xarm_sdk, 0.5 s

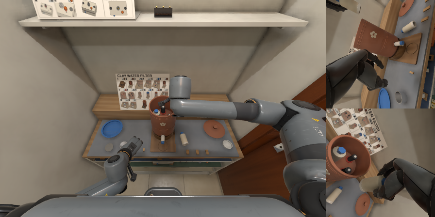R 530 -102 458, 7 -40 -92, 99 15 0, 39, tips 17 17 123, 26 73 125, 6 73 125, -13 42 57. L 365 164 252, 34 31 -89, -81 58 -11, 20, tips 17 -21 124, 26 -72 125, 6 -44 74, -13 -40 66. Base. Head 0 50. Camera 128 0 877, 64 0 -77, 0 -100 0
right.set_servo_cartesian([529.5, -102.3, 458.1, 179.7, 23.7, 98.7])
right.set_gripper_position(348)
right.move_thumb(16.8, 17.0, 123.4)
right.move_index(25.8, 72.5, 125.0)
right.move_middle(5.6, 73.2, 124.7)
right.move_ring(-13.5, 42.1, 57.2)
left.set_servo_cartesian([365.1, 164.4, 252.5, -172.7, 26.4, -122.1])
left.set_gripper_position(178)
left.move_thumb(16.9, -21.1, 123.7)
left.move_index(25.8, -71.7, 125.5)
left.move_middle(5.6, -43.8, 74.4)
left.move_ring(-13.1, -40.3, 66.3)
base.move(0.0, 0.0, 0.0)
head.move(0.0, 50.0)

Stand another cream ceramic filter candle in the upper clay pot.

right.set_servo_cartesian([562.9, -44.5, 455.4, 179.6, 23.9, 87.3])
right.set_gripper_position(216)
right.move_thumb(18.8, 38.8, 118.6)
right.move_index(24.9, 60.4, 122.0)
right.move_middle(5.6, 62.4, 121.6)
right.move_ring(-13.3, 41.3, 57.9)
left.set_servo_cartesian([364.8, 164.4, 252.6, -172.6, 26.3, -122.1])
left.set_gripper_position(180)
left.move_thumb(16.7, -20.5, 123.7)
left.move_index(26.2, -72.4, 125.5)
left.move_middle(5.6, -43.9, 74.4)
left.move_ring(-13.4, -41.0, 65.6)
head.move(0.2, 50.0)
